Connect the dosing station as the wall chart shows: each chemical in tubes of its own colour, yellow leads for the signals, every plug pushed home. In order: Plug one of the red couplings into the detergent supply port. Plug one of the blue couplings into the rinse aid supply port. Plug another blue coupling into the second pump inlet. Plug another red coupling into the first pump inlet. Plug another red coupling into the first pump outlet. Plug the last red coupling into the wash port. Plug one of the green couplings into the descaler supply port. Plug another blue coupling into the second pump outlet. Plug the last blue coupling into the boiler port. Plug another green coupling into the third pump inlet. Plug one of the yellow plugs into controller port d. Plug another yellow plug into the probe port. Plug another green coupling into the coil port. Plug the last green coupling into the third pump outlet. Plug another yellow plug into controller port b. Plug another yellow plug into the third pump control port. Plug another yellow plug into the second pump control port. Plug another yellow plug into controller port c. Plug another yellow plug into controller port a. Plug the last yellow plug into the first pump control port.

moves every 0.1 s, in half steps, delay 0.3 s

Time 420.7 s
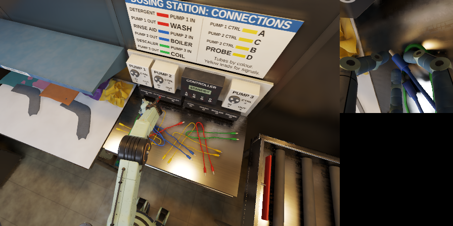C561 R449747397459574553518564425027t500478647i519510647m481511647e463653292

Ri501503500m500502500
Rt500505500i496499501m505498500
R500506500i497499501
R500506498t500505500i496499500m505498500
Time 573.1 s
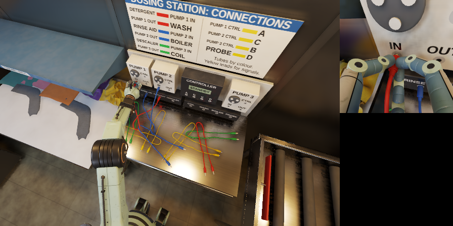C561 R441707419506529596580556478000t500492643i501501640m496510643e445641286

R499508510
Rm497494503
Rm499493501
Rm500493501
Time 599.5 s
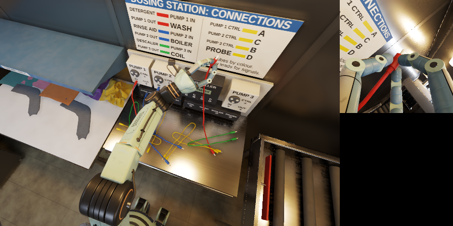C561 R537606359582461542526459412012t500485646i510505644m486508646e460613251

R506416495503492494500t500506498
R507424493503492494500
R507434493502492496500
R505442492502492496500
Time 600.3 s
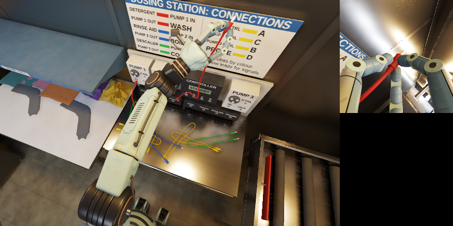C561 R539572358576455547528458414011t500485646i509505644m486507646e461612248

Ri501500500
hold
hold
hold
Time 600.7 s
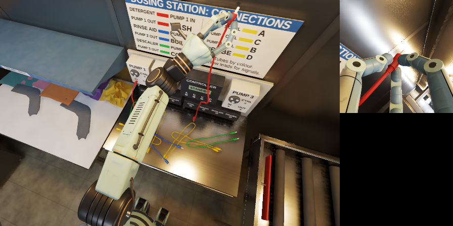C561 R540568357575454548529458414012t500485646i510505645m486508646e461612247

hold
hold
hold
hold
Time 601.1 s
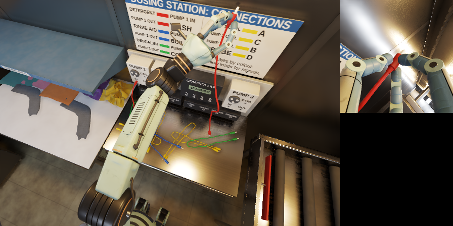C561 R540568357575454548529457414013t500485646i511505645m486508646e461612247

hold
Rt500503498
Rt500502499i501501501m503497498
Rt500503499i500501500m504496498
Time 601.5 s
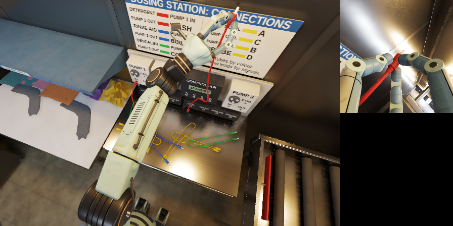C561 R540568357575454548529458414013t500485646i511505645m486508646e461612247

Rt500504498i499500499m505496497
Rt500503499i500499500m504497498
Ri501500500m503497498
hold
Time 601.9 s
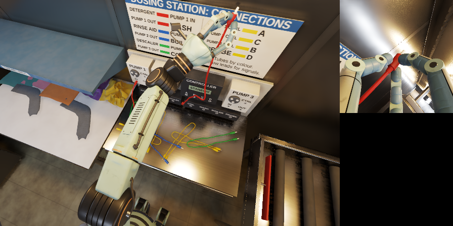C561 R540568357575454548529458414013t500485646i511506645m486508646e461612247

hold
Ri499500500
hold
hold
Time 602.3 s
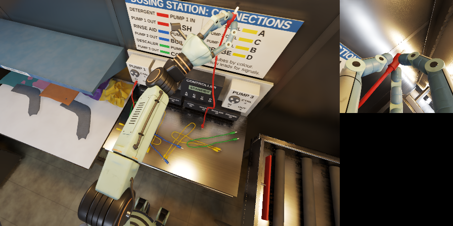C561 R540568357575454548529458414014t500485646i512506645m486508646e461612247

hold
hold
hold
hold
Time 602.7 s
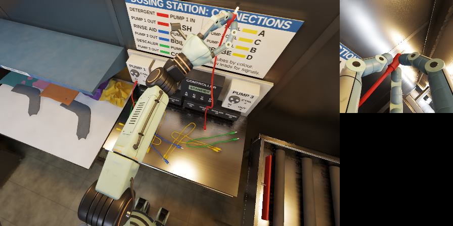C561 R540568357575454548529458414013t500485646i511506645m486508646e461612247

hold
hold
hold
hold
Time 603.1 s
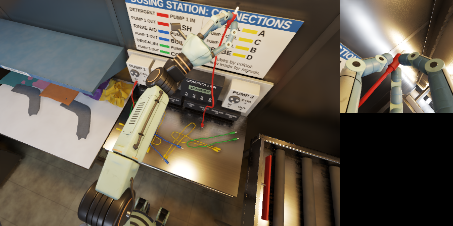C561 R540568357575454548529458414013t500485646i511506645m486508646e461612247

hold
hold
hold
hold
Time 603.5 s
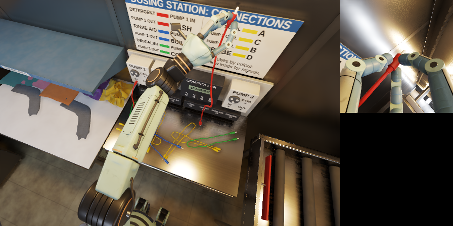C561 R540568357575454548529458414013t500485646i511506645m486508646e461612247

hold
hold
hold
Ri498498499
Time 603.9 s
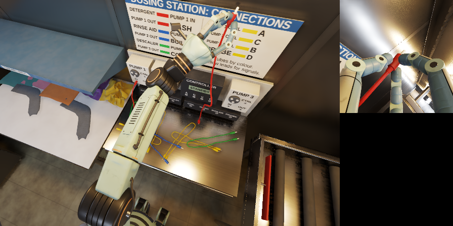C561 R540568357575454548529458414013t500485646i511506645m486508646e461612247

Ri499499500m503497499
hold
hold
Rt500504499i498499499m504496498
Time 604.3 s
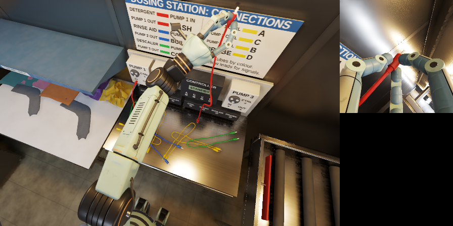C561 R540568357575454548529458414013t500485646i511506645m486508646e461612247

Rt500504498i498498498m505496497
hold
hold
Rm504496498
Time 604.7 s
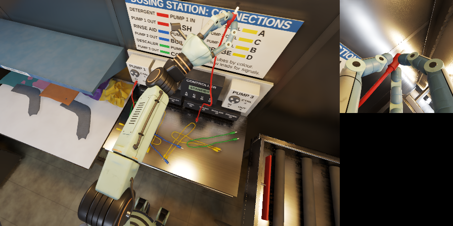C561 R540568357575454548529458414013t500485646i511505645m486508647e461612247

hold
hold
Ri499500500
hold
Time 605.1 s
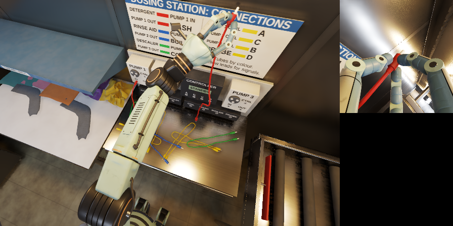C561 R540568357575454548529458414012t500485646i510504644m486508646e461612247

hold
hold
hold
hold
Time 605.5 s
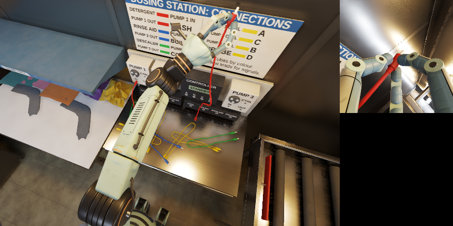C561 R540568357575454548529458414012t500485646i510505644m486508646e461612247

hold
hold
hold
Ri501500500m505495497
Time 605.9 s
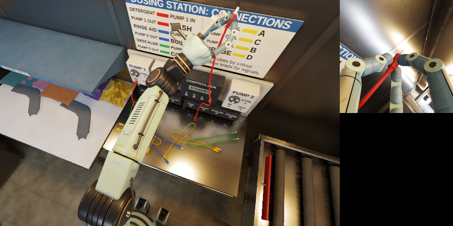C561 R540568357575454548529458414012t500485646i510505644m486508646e461612247

hold
R500500496
R503500486502502500500t500503499i501501501m503496498
R506498474502504500500m503497498
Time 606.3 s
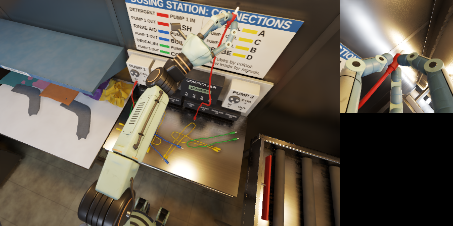C561 R540568357575454548529458414012t500485646i510505644m486508646e461612247

R510498459500506500500
R513500443498506500500i499501500m504497498
R514502425500508500500
R515504413500508502500m505496498
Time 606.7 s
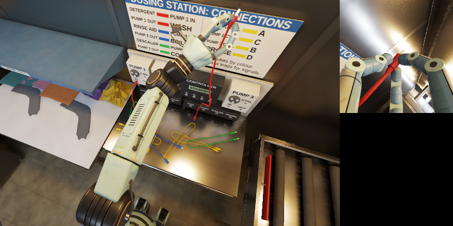C561 R540568354576454547528458414013t500485646i511505645m486508646e461611245

R512506409500506502500t500504498i498499499m505495497
R510508409500506504500t500505498i497498498m506495497
R504514408i496497498m506494497
R498522407t500506497m507494496
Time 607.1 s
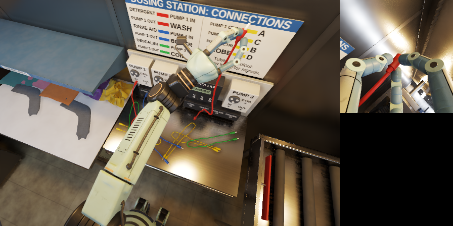C561 R543568338578454543523458412013t500485646i511506645m486508646e457606233

R494530411498502504500
R489538417497500506500
R480546424497496506500
R472554429497490506500
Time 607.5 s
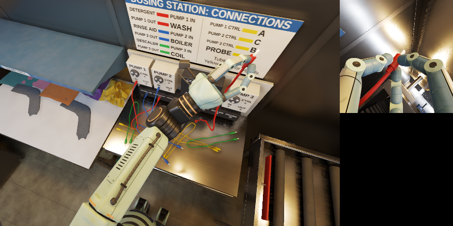C561 R544572318579455542522458412012t500485646i510505644m486508646e449603218

R467562445497486508500
R461572463495484510500
R459574486495486508500
R455574506495486508500
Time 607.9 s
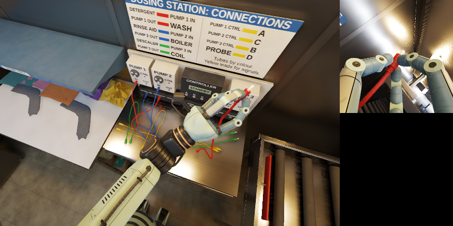C561 R540582301579459545527457414011t500486646i509505644m486508646e437604203

R457572528493486507500
R460568545493486507500i499499499
R463564557495488508500
R467560561495488508500
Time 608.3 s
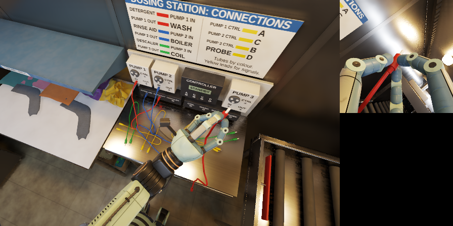C561 R530598297575465556539456419011t500486646i509505644m486508646e431606194

R466560563494488505500t499505498i501500500m506494497
R462558563494490505500t499504498i501500501m505495497
R460556563494490505500i502500501
R460554563494488505500i501500501
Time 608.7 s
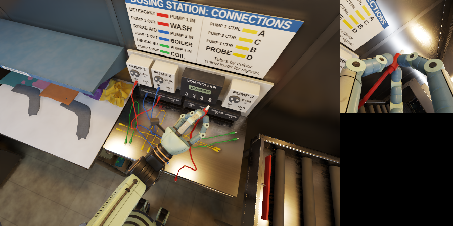C561 R522613309571471564549456425011t500486646i510505644m486508646e438605196

R460554565493488507500
R465548559493490507500
R479530534
hold
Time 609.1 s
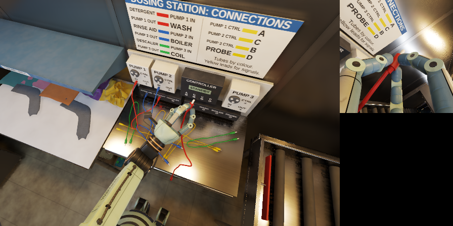C561 R513625323567477570556454431012t500485646i511505645m486508646e445603204

R500500498500498500500
hold
hold
Ri499500499m504494497
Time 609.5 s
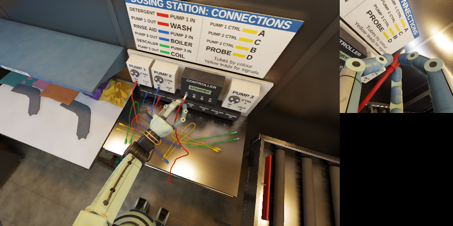C561 R508632331565481574560454435013t500485646i512505645m486508646e449603210

R498504504
R486522523496496502500
R472544548492490505500t500503499i500501500m503496498
R463556559491488507500t500502499
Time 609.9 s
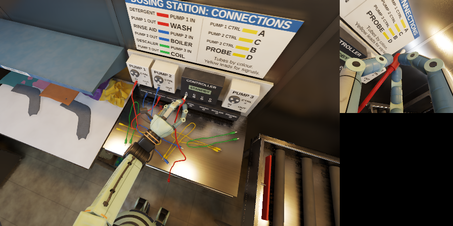C561 R508632331565481574561454435012t500485646i511505645m486508646e448603210

R459558559491488507500
R455556556491486507500i499500500m504496498
R453558554491486509500i500501500
R455558554489488509500
